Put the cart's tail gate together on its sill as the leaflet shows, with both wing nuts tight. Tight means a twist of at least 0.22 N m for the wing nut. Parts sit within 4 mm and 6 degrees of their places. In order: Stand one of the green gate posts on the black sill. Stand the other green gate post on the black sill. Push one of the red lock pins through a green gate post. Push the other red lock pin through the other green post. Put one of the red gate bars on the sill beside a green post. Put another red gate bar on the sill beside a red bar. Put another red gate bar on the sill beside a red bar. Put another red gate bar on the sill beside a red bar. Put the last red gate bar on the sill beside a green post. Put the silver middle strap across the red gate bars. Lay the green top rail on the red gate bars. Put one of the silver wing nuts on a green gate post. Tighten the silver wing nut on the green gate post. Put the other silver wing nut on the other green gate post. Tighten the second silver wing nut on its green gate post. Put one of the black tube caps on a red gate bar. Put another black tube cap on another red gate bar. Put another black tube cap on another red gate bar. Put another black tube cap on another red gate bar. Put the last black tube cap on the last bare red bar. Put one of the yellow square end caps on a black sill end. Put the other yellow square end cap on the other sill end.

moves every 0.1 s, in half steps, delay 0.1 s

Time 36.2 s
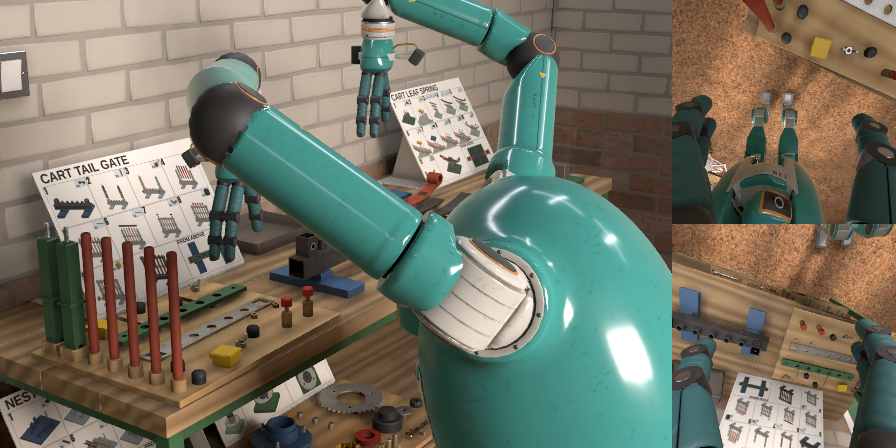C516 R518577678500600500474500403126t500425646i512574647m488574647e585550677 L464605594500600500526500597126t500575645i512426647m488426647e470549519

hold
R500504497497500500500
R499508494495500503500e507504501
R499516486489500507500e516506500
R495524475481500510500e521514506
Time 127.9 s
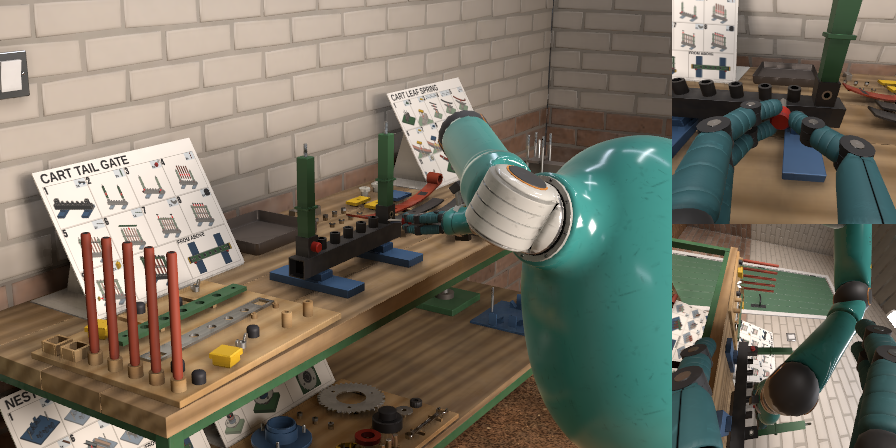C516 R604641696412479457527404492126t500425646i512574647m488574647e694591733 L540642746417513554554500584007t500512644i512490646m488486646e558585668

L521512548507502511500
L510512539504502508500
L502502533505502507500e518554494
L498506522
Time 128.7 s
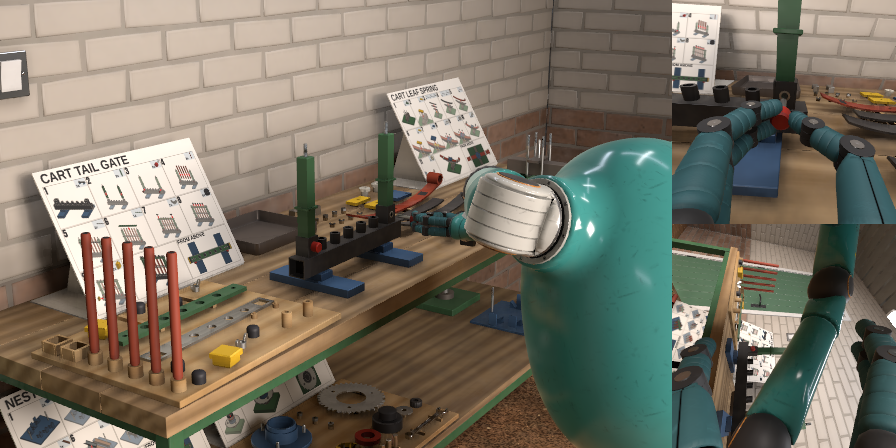C516 R604641696412479456527404492126t500425646i512574647m488574647e694591732 L544645759417501555555500583007t500512644i512490646m488486646e568607668

Lt500480490
hold
L498500499
L497500497 B500499500
L495500493 B501496500
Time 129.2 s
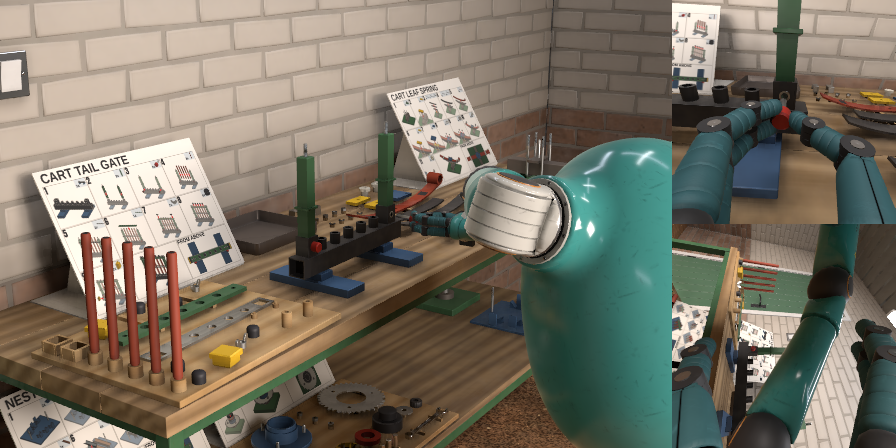C516 R604641696412479456527404492126t500425646i512574647m488574647e694591732 L544645759417501555555500583007t500513644i512490646m488486646e567607668

L493500489 B502493500
L490500487 B503490500
L485500483 B503488500
L484500479 B503487500
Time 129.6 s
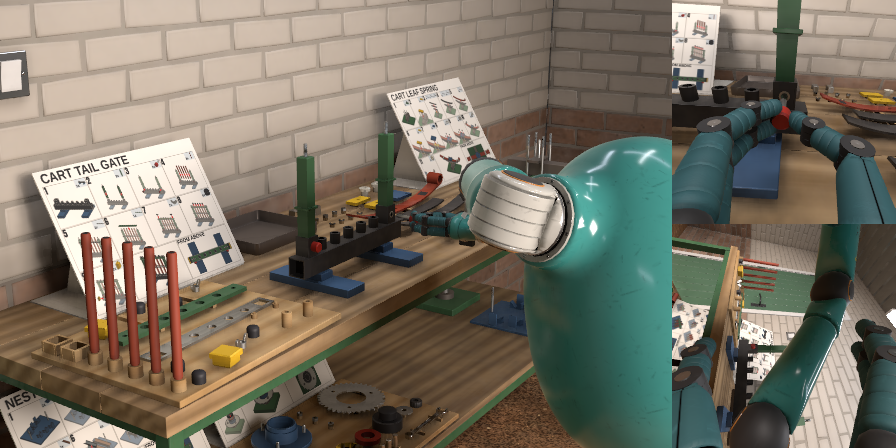C516 R606641699412479457527404492126t500425646i512574647m488574647e696591735 L544645760417501556556500583007t500513644i512490646m488486646e566604671

L483498476 B503487500
L483500476 B503486499
L484500479 B504486499
L485500480499498502500 B504487500
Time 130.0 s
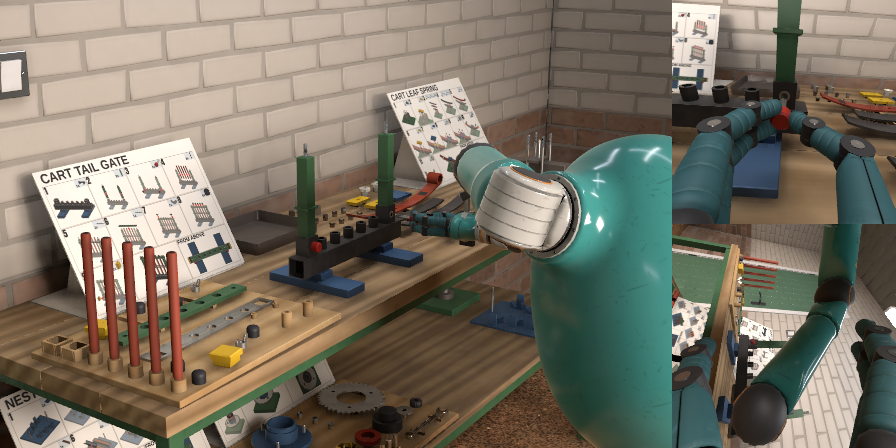C516 R610641704412479457527404492126t500425646i512574647m488574647e699591739 L545645759417501556556500583007t500513644i512490646m488486646e564598676

L484500482 B503489500
L487500484 B502491500
L493498487 B501493500
L496498492 B501496500
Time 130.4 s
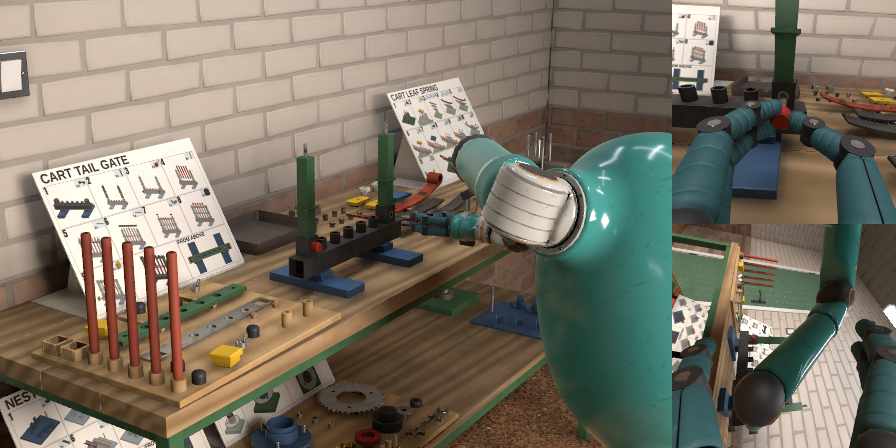C516 R612641708412479457527404492126t500425646i512574647m488574647e702591744 L544645760417500555555500583007t500513644i512490646m488486646e563595680

hold
hold
hold
hold
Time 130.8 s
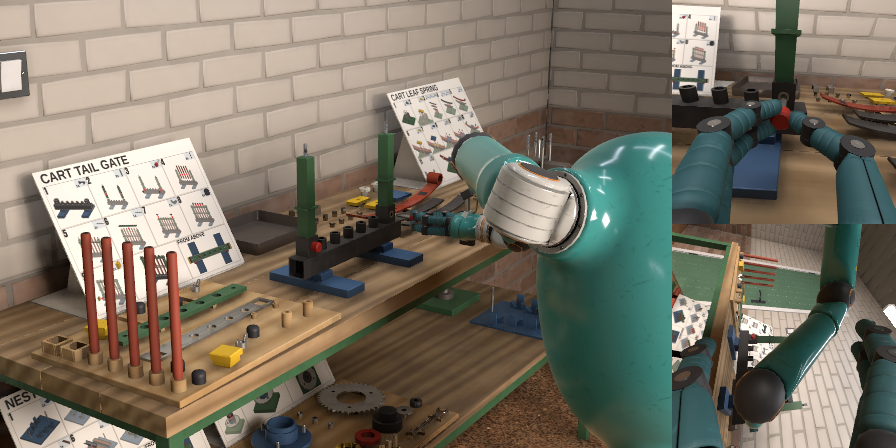C516 R613641708412479457527404492126t500425646i512574647m488574647e703591745 L544645760416500555555500584007t500513644i512490646m488486646e563594681

hold
hold
hold
L499498502
L497498503498498499500i500513494m500522489
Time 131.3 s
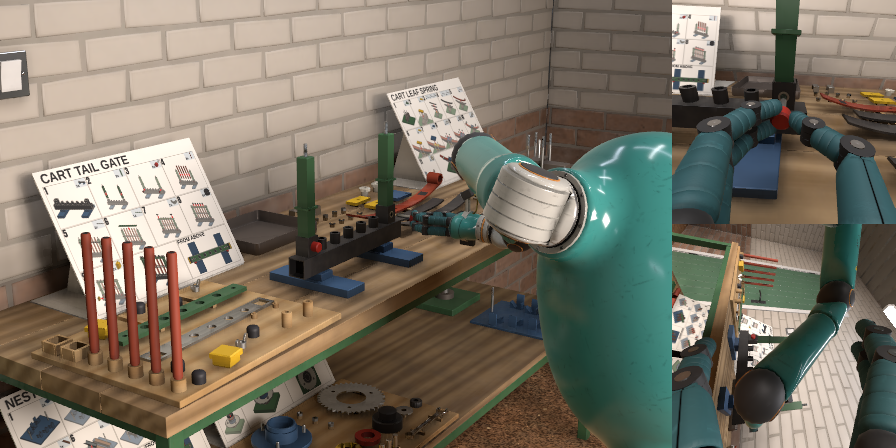C516 R613641708412479457527404492126t500425646i512574647m488574647e703591744 L544645760416500555555500584007t500513644i512490646m488486646e563594681

L493498505
L491498505500496497500
L492498504500496497500
L496500502497498497500
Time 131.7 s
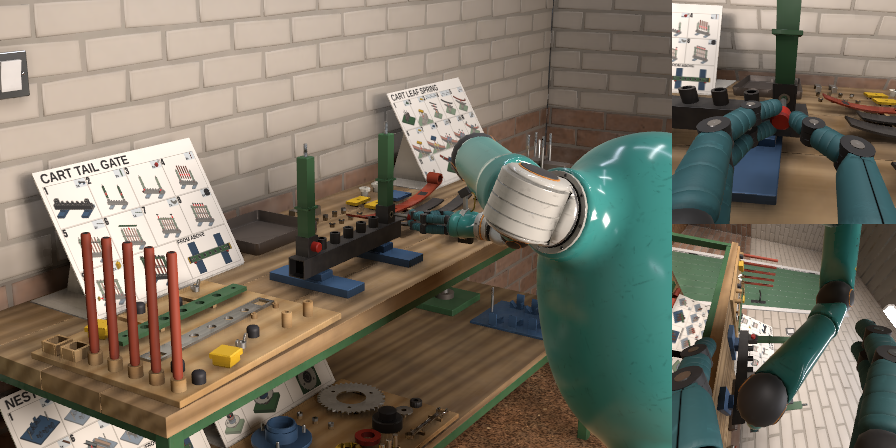C516 R613641708412479457527404492126t500425646i512574647m488574647e703591744 L543644761415502553553500585007t500513644i512490646m488486646e563595681

L499500502
L500498503500500500500
hold
L500500500
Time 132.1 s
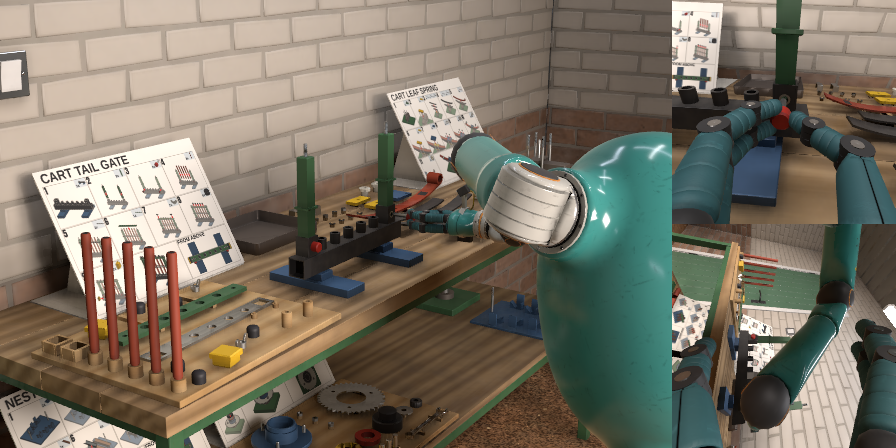C516 R613641708412479457527404492126t500425646i512574647m488574647e703591744 L543644761415503553553501585007t500513644i512490646m488486646e563594681

hold
L500500500
hold
L502502501
L500504500
L497502500
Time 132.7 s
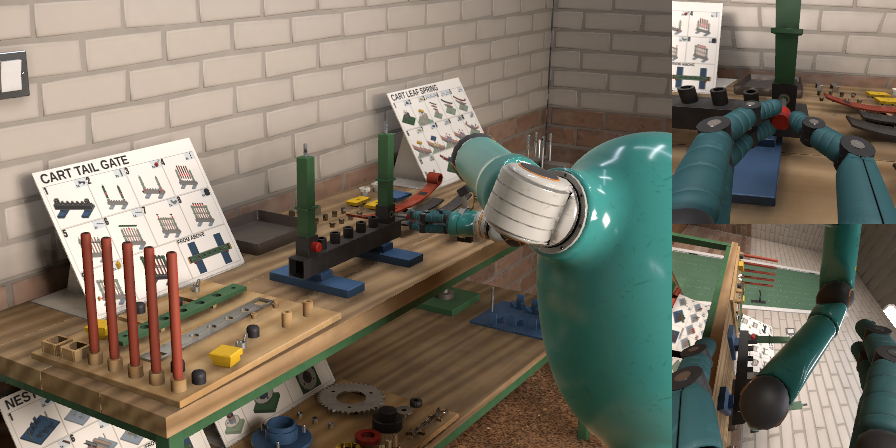C516 R613641708412479457527404492126t500425646i512574647m488574647e703591744 L543644761415503553553501585007t500513644i512490646m488486646e563595681

L496502502
L495500503
L495500503
L493500505
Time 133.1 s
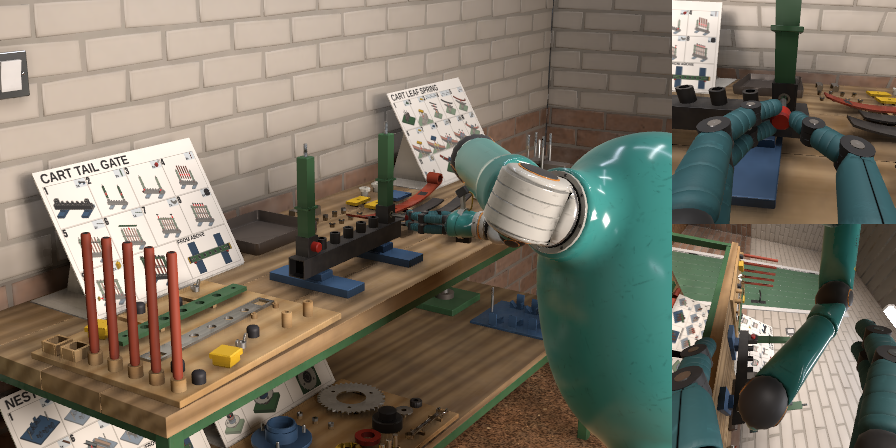C516 R613641708412479457527404492126t500425646i512574647m488574647e703591745 L542645762415503553553501585007t500513644i512490646m488486646e563595681

L495500503
L496500505
L495498503
L493498505
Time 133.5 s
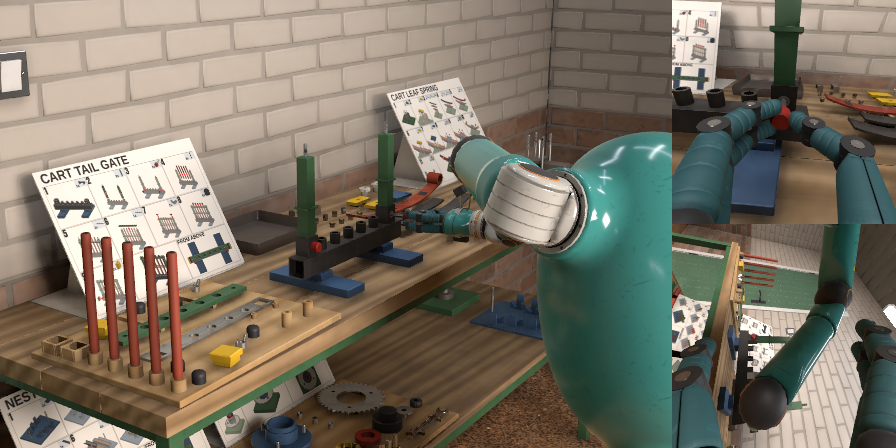C516 R613641708412479457527404492126t500425646i512574647m488574647e703591744 L541644763415503553553501585007t500513644i512490646m488486646e563596681

L491498505
L491500505
L493502505
L493502505
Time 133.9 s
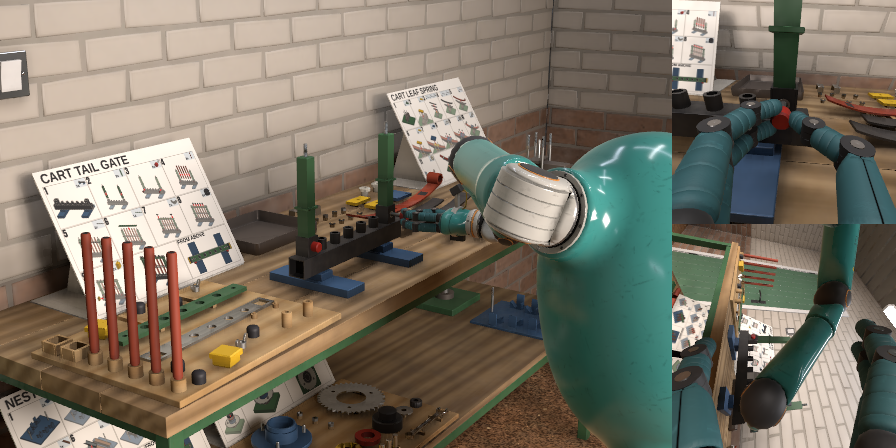C516 R613641708412479457527404492126t500425646i512574647m488574647e703591744 L539644764415503553553501585007t500513644i512490646m488486646e562596681

L492500506
L489500507t500479489i500514494m500524487
L489500507t500476487i500516493m500526486
L491502505t500473485i500519491m500528484
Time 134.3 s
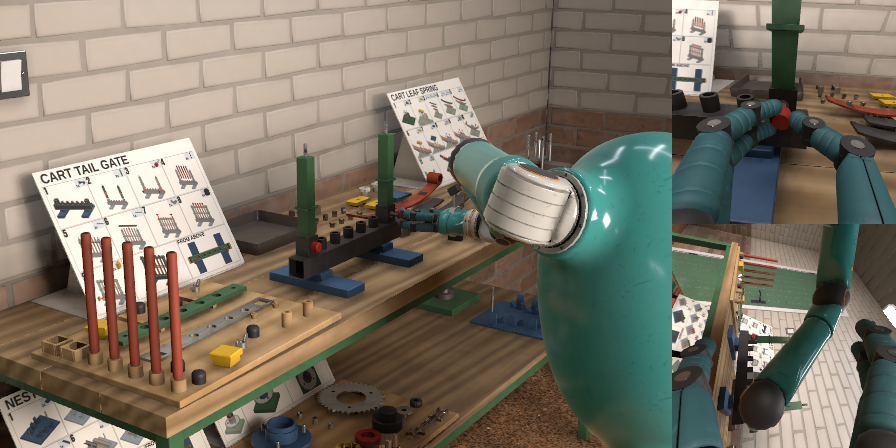C516 R613641708412479457527404492126t500425646i512574647m488574647e703591744 L538645765415503553553501585007t500513644i512490646m488486646e562597681

L491502505t500472484m500529484
L492502506i500520491
L492502506
L489502507
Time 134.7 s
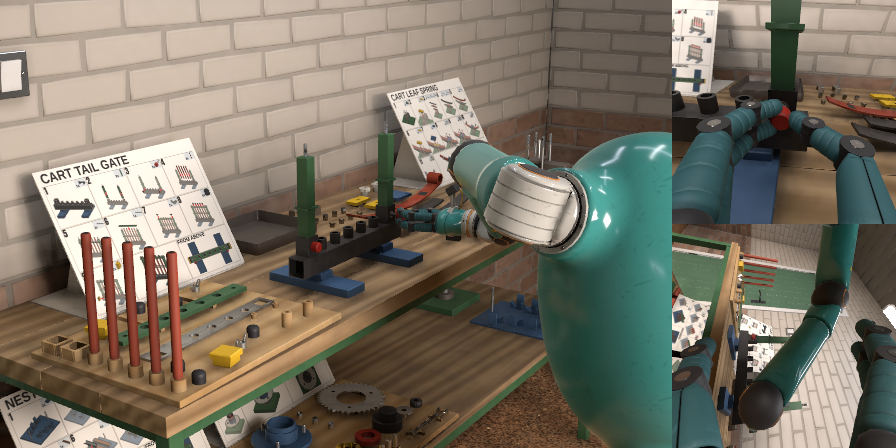C516 R613641708412479457527404492126t500425646i512574647m488574647e703591744 L537645765415503553553501585007t500512644i512490646m488486646e562598681

L488502508
L487500510
L488502508
L489502507
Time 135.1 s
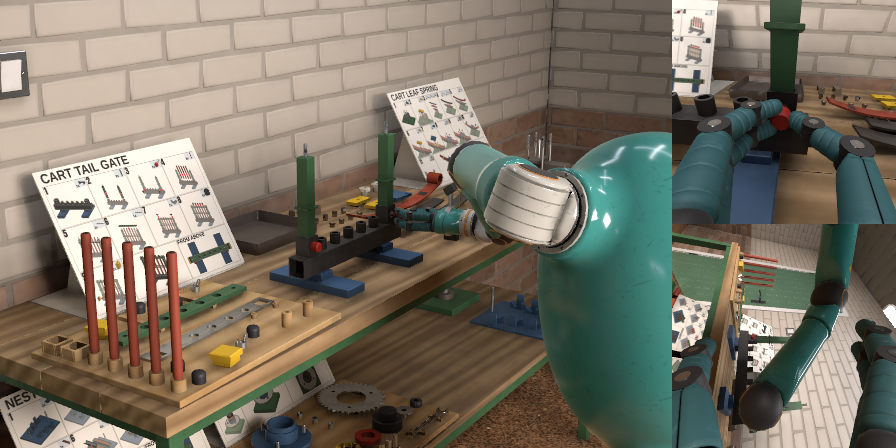C516 R613641708412479457527404492126t500425646i512574647m488574647e703591745 L536645766415503552552501585007t500512644i512490646m488486646e562598681

L489502507
L488502508
L489502507
L491502505
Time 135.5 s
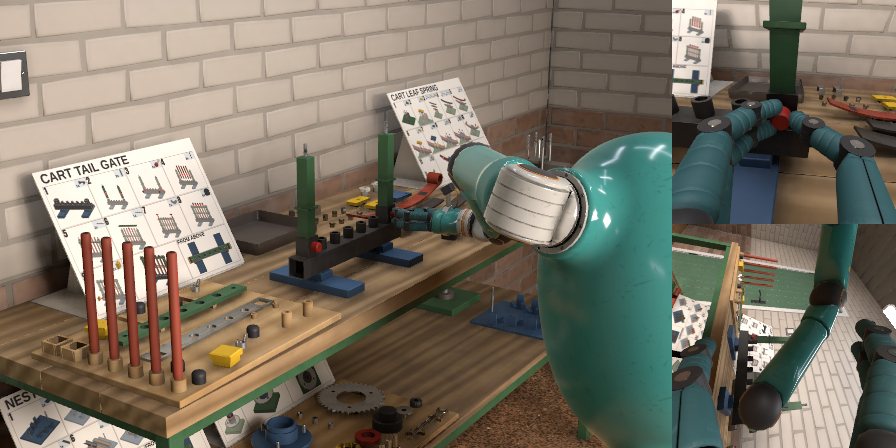C516 R613641708412479457527404492126t500425646i512574647m488574647e703591745 L535645767415503552552501585007t500512644i512490646m488486646e562599681

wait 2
L495502503
hold
L492502506
L489502507
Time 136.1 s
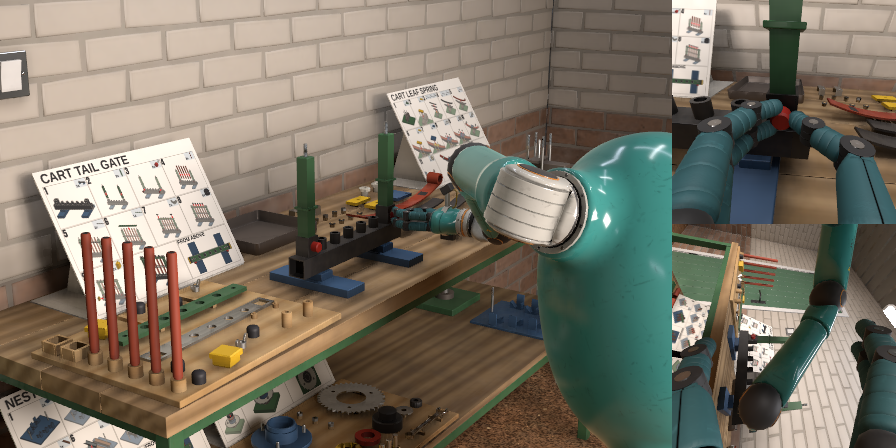C516 R613641708412479457527404492126t500425646i512574647m488574647e703591745 L534645767415502553553501585007t500512644i512491646m488486646e562599681

hold
L492502506
L491502505
L489502507
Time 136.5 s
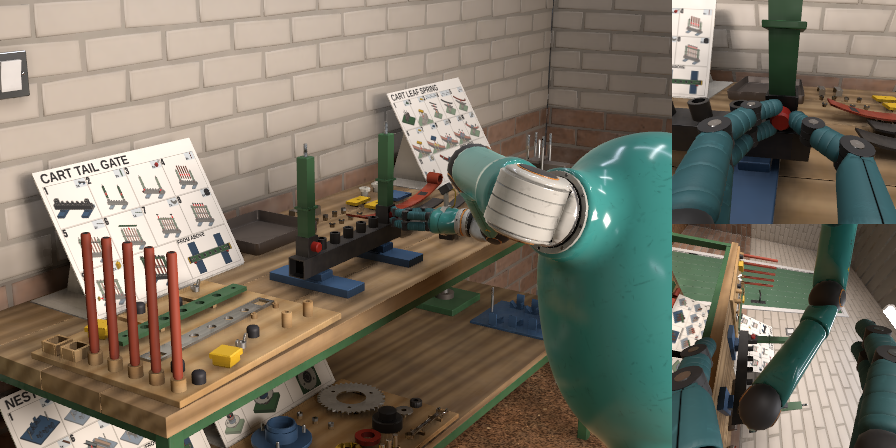C516 R613641708412479457527404492126t500425646i512574647m488574647e703591745 L534645768415502553553501585007t500512644i512491646m488486646e562599681

hold
L489502507
L488502508i500519491m500530483
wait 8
L497502503
hold
L497502503
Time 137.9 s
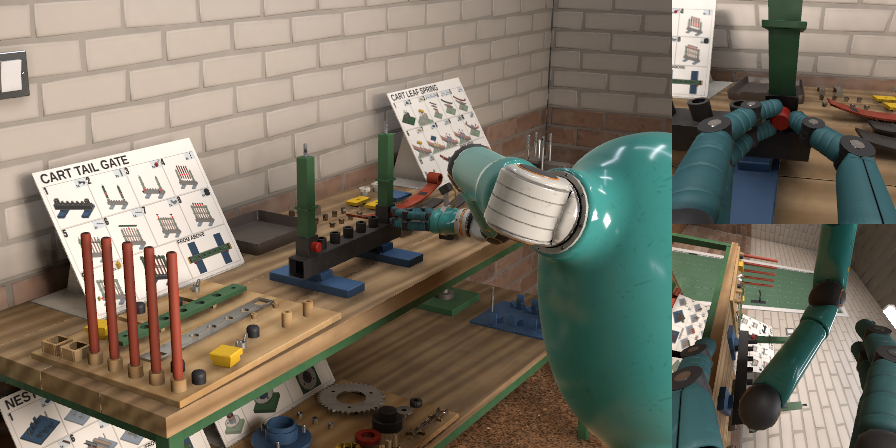C516 R613641708412479457527404492126t500425646i512574647m488574647e703591745 L534645768415502552552501585007t500512644i512490646m488486646e562600681

hold
L500500500500500500500
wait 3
Lt500480490i500514494m500522489
Lt500494498i500504499m500507498
Lt500501500i500499500m500499500
Lt500502500i500498500m500498500
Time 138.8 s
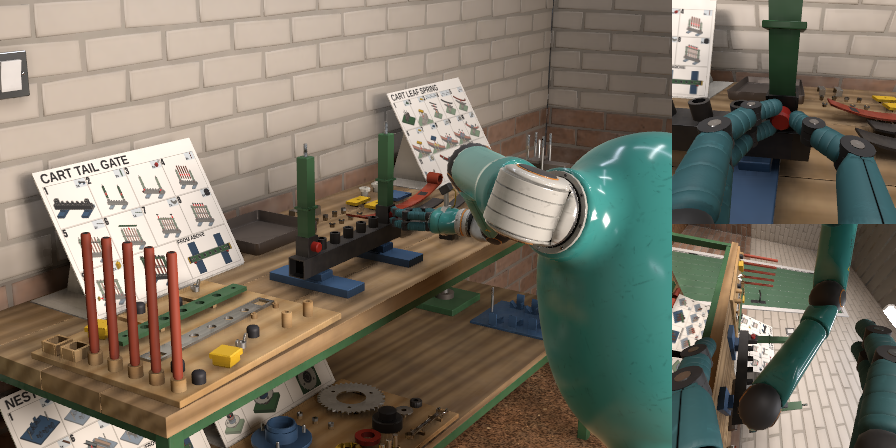C516 R613641708412479457527404492126t500425646i512574647m488574647e703591744 L534645768415502552552501585008t500513645i512490646m488485647e562599681

Lt500503500i500497500m500497500
L499502502t500504500i500495500m500497500
Lt500513500i500484500m500489499
Lt500511501i500483500
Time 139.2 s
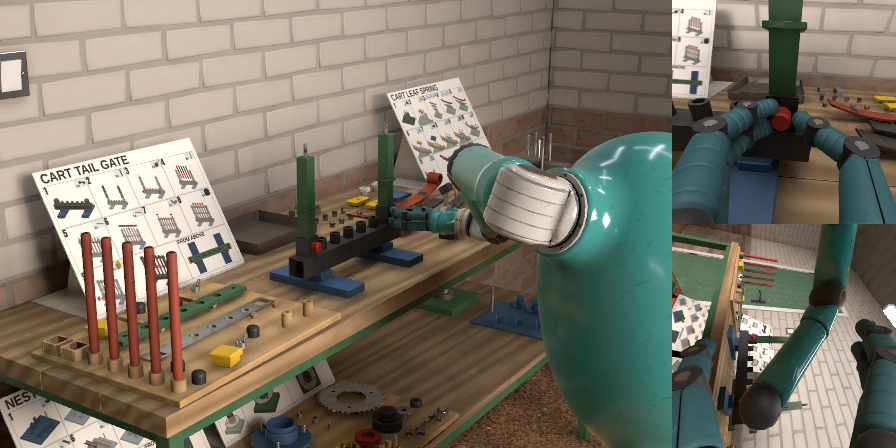C516 R613641708412479457527404492126t500425646i512574647m488574647e703591744 L534645768415502552552501585016t500517645i512486646m488482647e562599681

Li500488500m500494500
Li500496500
Lt500501500i500501500
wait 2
L500502500
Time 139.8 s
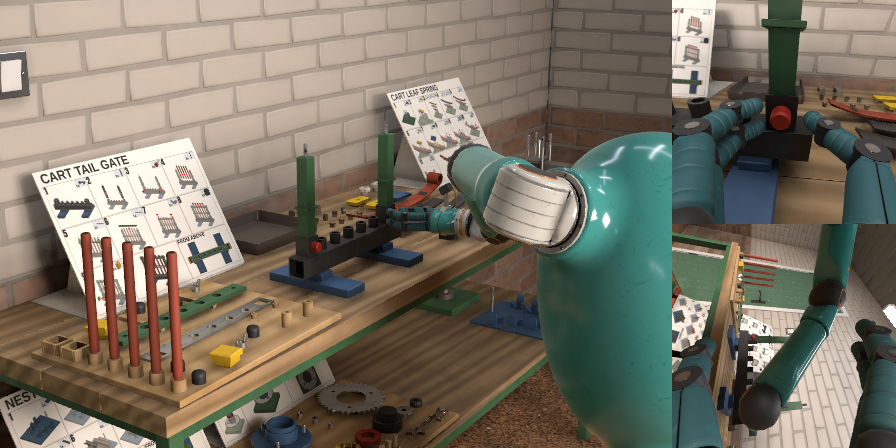C516 R613641708412479457527404492126t500425646i512574647m488574647e703591744 L534645768415502552552501585036t500527646i512473646m488474647e562599681

L501502498
L510502490
L522500479500500497500
L527498467498500496500
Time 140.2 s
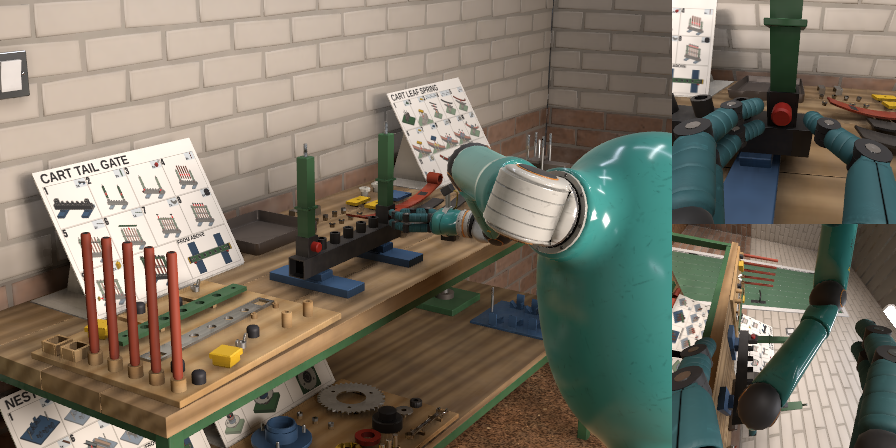C516 R613641708412479457527404492126t500425646i512574647m488574647e703591744 L535645766415503553553501585036t500527646i512474646m488474647e562599681

L521494458497500495500
L507486447494500492500
L494480438490500487500
L477472427490500481500
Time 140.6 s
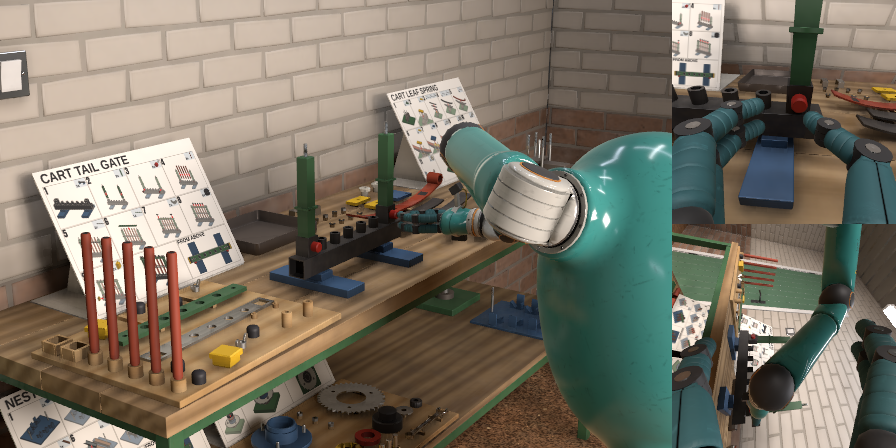C516 R613641708412479457527404492126t500425646i512574647m488574647e703591744 L539643756416509553553501585036t500527646i512474646m488474647e558590680

L465468420486502479500
L457466416485502477500
L454468417483500476500
L454466417483500476500
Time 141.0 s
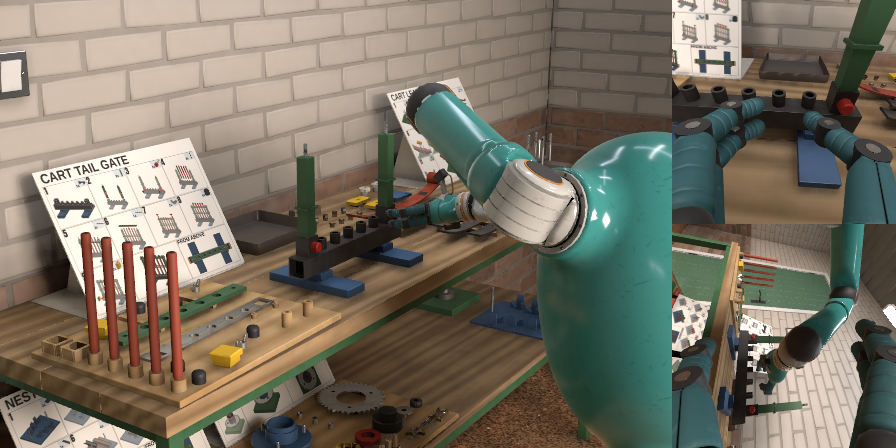C516 R613641708412479457527404492126t500425646i512574647m488574647e703591745 L532637739420528553555501584036t500527646i512474646m488474647e542571672

L453466415483500476500
L453466415485502477500e427436409
L453468418485502477500
L455468419485500477500
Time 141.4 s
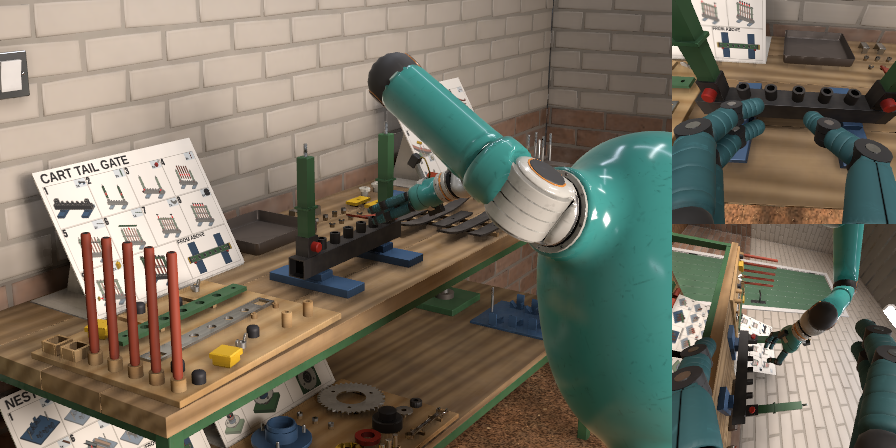C516 R613641708412479457527404492126t500425646i512574647m488574647e703591745 L522629720427547550557501582036t500527646i512474646m488474647e525556655

L456472418483500476500e440460384
L454466414483502476500
L452466410485502477500
L451468411486500479500e462488360
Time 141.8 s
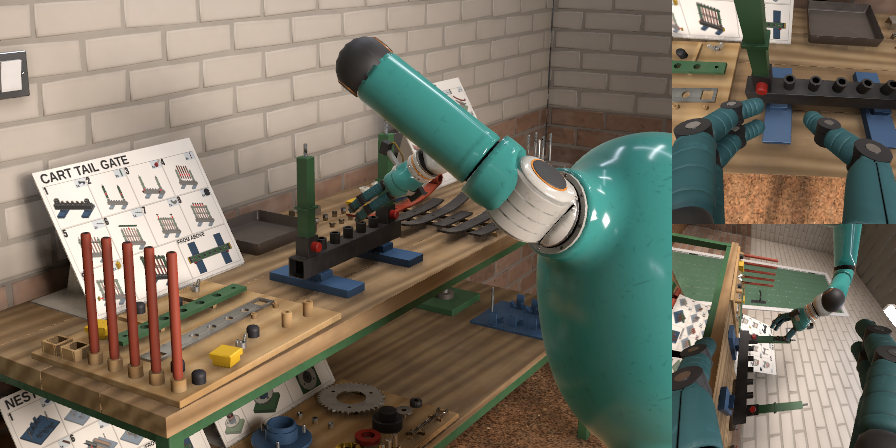C516 R613641708412479457527404492126t500425646i512574647m488574647e703591745 L512623702438564544558500582036t500527646i512474646m488474647e511547630

L449476417485500477500
L449474423485500480500e469528374
L448472424487500481500
L447474423485500480500
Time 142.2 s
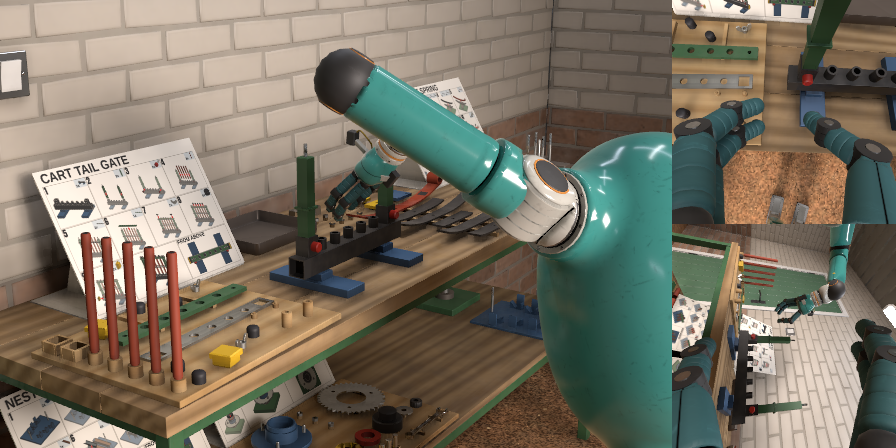C516 R613641708412479457527404492126t500425646i512574647m488574647e703591744 L502617683449578537558499581036t500527646i512474646m488474647e503548600

L449476430485500483500e492544411
L469484456490500490500
hold
hold
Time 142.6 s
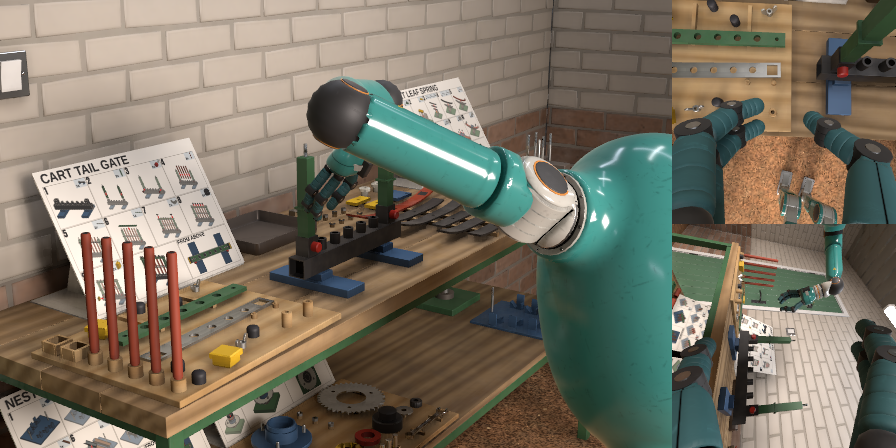C516 R613641708412479457527404492126t500425646i512574647m488574647e703591744 L494614671458585531558499581036t500527646i512474646m488474647e501557581

hold
hold
hold
L475486467495500493500
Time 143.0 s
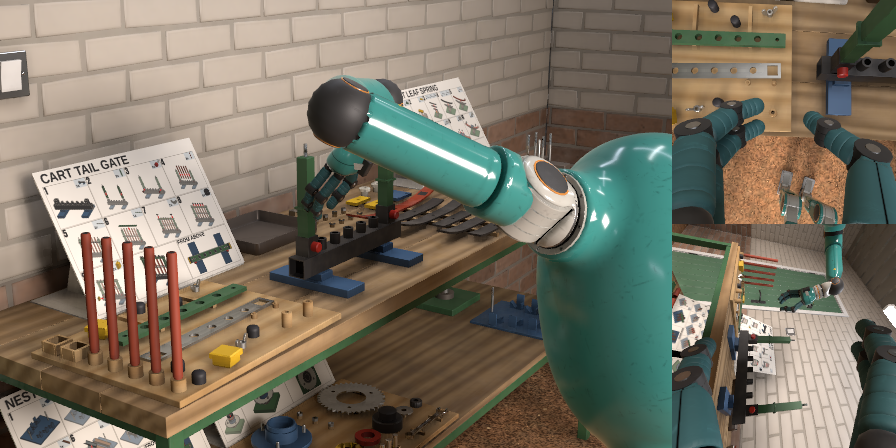C516 R613641708412479457527404492126t500425646i512574647m488574647e703591744 L494614671458585531558500581036t500527646i512474646m488474647e501557581

L451474437489500486500t500499500
L442472422487500481500i500501500
L441474424485500480500
L441474426485500480500
